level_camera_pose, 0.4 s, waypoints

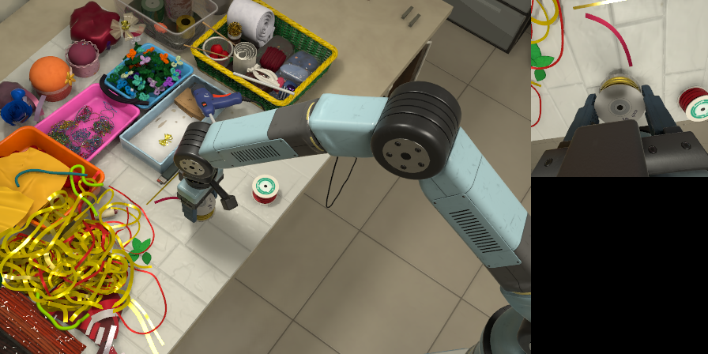R -45 1372 707, 0 100 0, 58 0 81, 61. Camera 1450, 6 87 49, 100 -7 0
R489843427500600500558500581061

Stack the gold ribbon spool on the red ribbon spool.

R511843437500600500558500581057
